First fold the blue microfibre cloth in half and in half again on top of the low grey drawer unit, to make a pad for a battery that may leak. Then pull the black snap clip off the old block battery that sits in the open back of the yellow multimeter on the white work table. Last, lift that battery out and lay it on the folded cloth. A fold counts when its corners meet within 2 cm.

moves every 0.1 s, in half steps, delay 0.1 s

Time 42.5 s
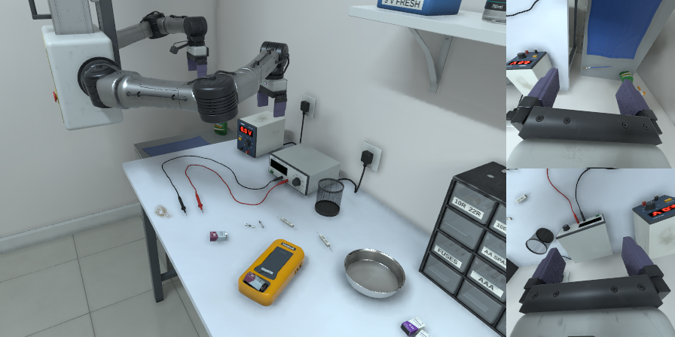C530 R521606535500600500452500588094e483571464 L448601624500600500452500588094e395566685

hold
B500498505
B500493518
B500486536
B500480552
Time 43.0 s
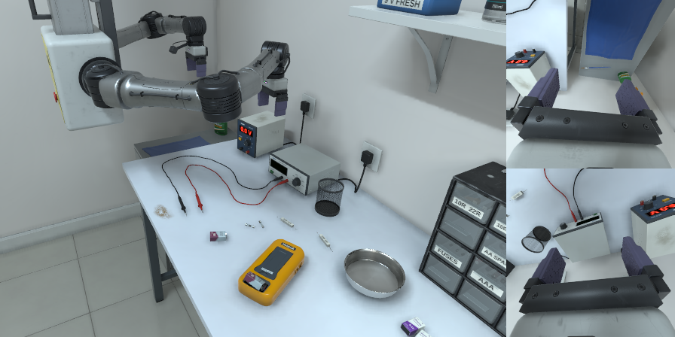C530 R523606541500600500448500585094e488571467 L445601626500600500448500585094e389566684

B499475563
B498473567
B497474565
B497478557
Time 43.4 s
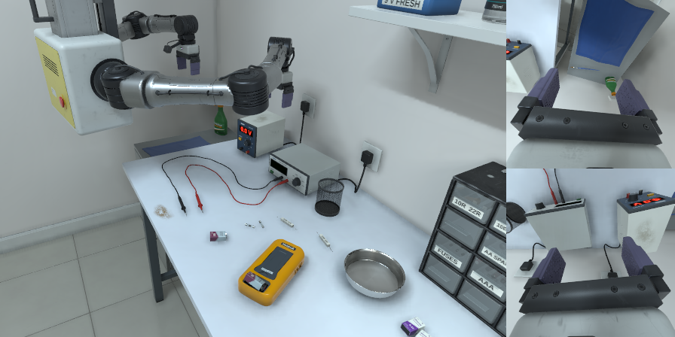C530 R527605561500600500433500574094e507571483 L435601631500600500433500574094e369566678

B497484544
B497491527
hold
hold
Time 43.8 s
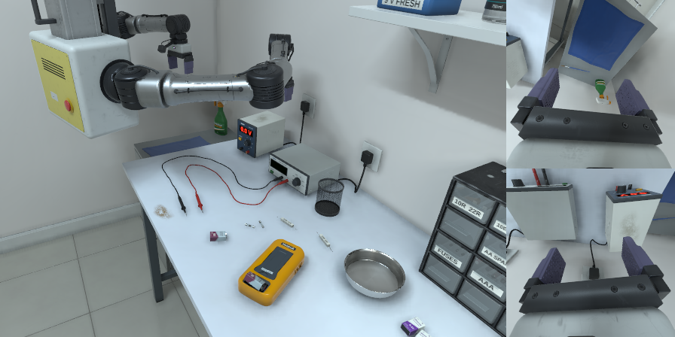C530 R527605571500600500426500568094e513571491 L429601632500600500426500568094e360566673

hold
hold
hold
hold
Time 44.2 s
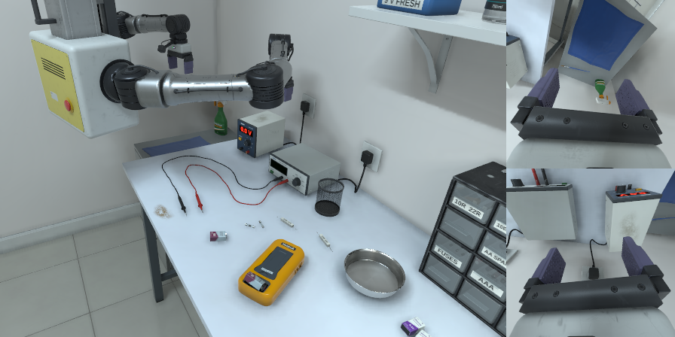C530 R527605571500600500426500568094e513571491 L429601632500600500426500568094e360566673

hold
hold
R490504512500496500497 L499510510500506500497
R480508525498492499491 L498522522499512502490
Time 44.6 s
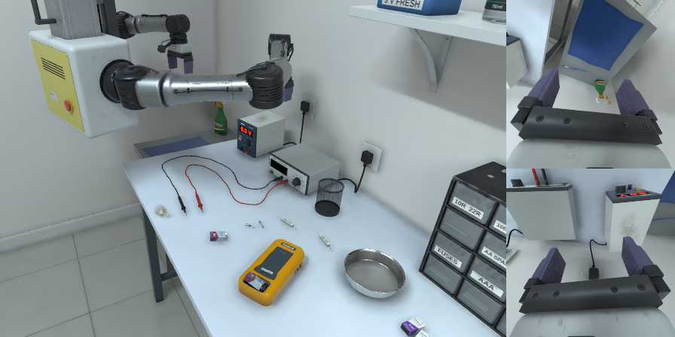C530 R527606571500600500426500568094e513571491 L430601632500600500427500568094e359566673

R467512542498486501500 L497538539501520504500
R458514559498482501482 L497550551501528504481
R448518570496478501500 L498562558501534504500
R442522577496476499480 L496566563501536504479
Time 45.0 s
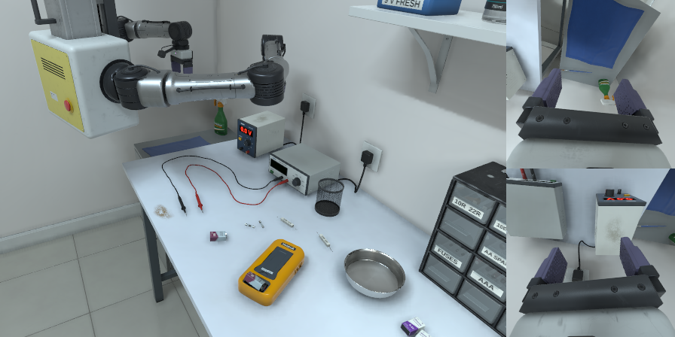C530 R518609583500600497418501557079e514572503 L429612643497600500442498581078e356573675

R440524578496476501500e496500584 L495566565501536504500
R440522578496474501490e491496587 L495568567501536504488
R440520578496474501500 L495566565501538504500
R440522578496476501492 L495568565501538504491
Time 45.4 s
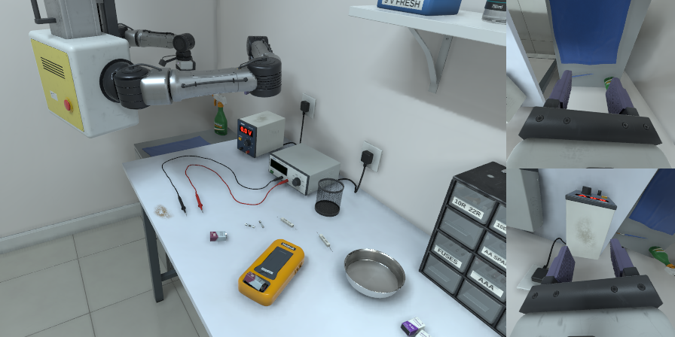C530 R506614599500600494409503541060e513572521 L428626656493600502466496594057e352580676

R440522578496476501500 L497566566501536504500
R440522578496474499491 L497566566503536505492e498522499
R442524579496474499500 L498564564503538505500e502520499
R442526579496474501491 L499564560501538504491e507522498
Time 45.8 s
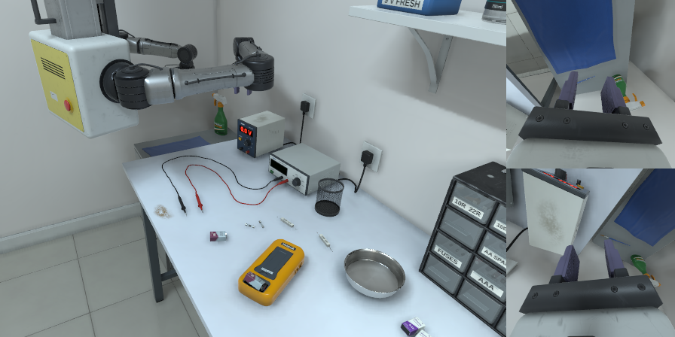C530 R493618616502600491403504524043e508574540 L428640670490599505492495600040e351586676

R443536575496474501500 L501564554501538504500e509526496
R444546571496472501496 L502560549501538504500e514522496
R450558563496470501500 L506558543501538504500
R457570556496468501500 L509556542503538505500
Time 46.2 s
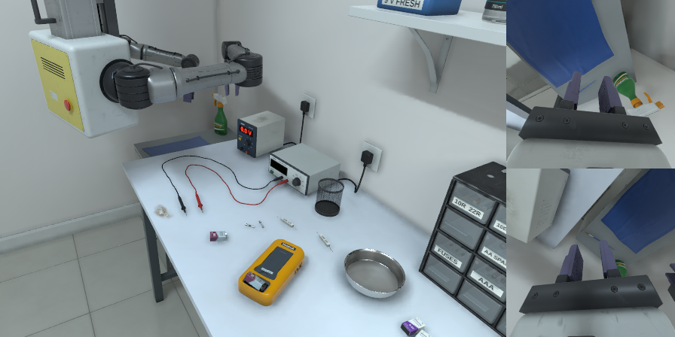C530 R483626630503599487400504506030e501577554 L428652680488599507516495599031e353589675

R464580546496470499500 L508556538503536505500
R468588537496470499500e458542550 L509554534501536504500
R475594528496470501500e461546541 L510554530501538504500
R481596522496472501500e463550535 L512550529501538504500
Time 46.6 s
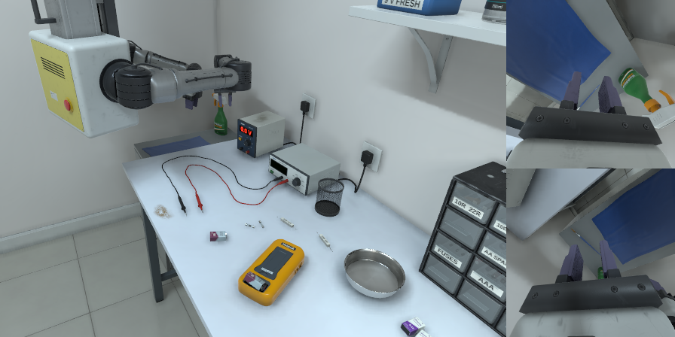C530 R475645640506599484402503481030e490588568 L430665689487599511545496589031e359596673

R485600516496472501500e464552529 L514550525501538504500
R487600517496472499500 L514550523501538504500
R485598516496474499500 L514548523503536505500
R485596516496474501500 L514548523503536505500
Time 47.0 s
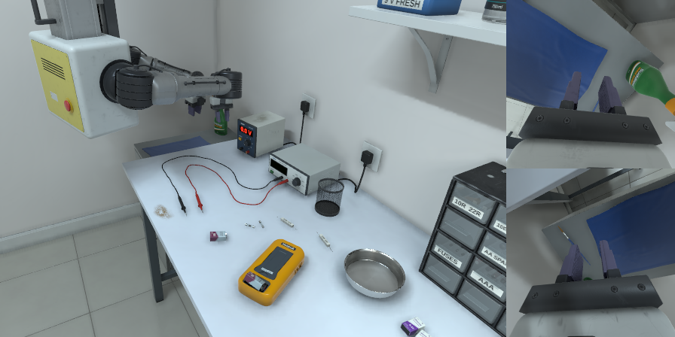C530 R472666643509598482408502462030e481599574 L433675694487598515568498573031e364601670

R485588514496476501500 L513544520501534504500
R488578513498478499500 L511540518501530504500
R491556510498484499500 L508530515501522502500
R496538507498490499500 L508520509499516502500
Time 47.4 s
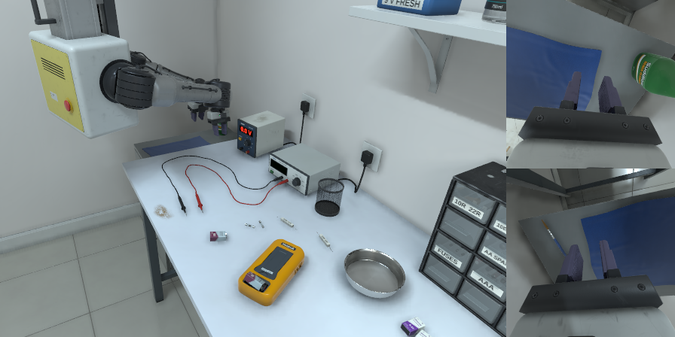C530 R469683646511597481415500448030e471609578 L435684698487597519582500557031e370606667

R499518504 L505510506500508500500
hold
hold
hold
R500504500 L500504500
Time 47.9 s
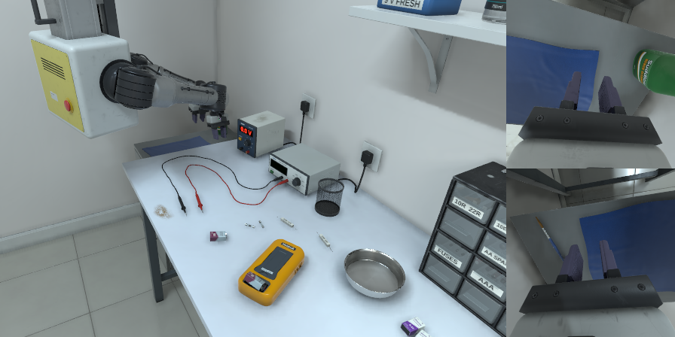C530 R469685646512597481416500446030e469611579 L436685698488597519584500554031e370607666

R500518500e501512502 L500518500e502512501
R500536500500498500500e502530501 L501534498e502530501
R500548500e500544500 L499548498e500544500
R498550499e498548499 L498550499e501548498
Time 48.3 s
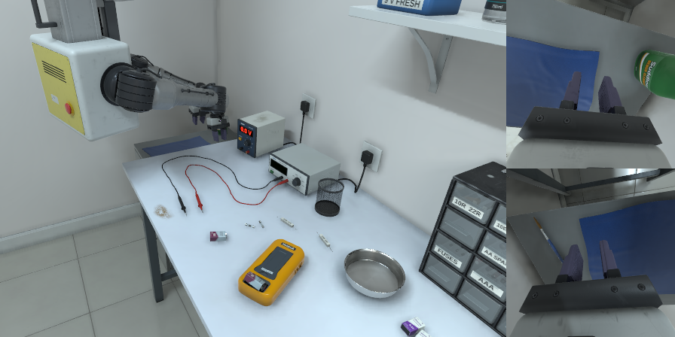C530 R469690647512597481416500446030e468616580 L436690698488597519584500554031e371612666

R500544500e500546500 L500546500e500546500
R500532500e504536499 L502532501e499536502
hold
hold
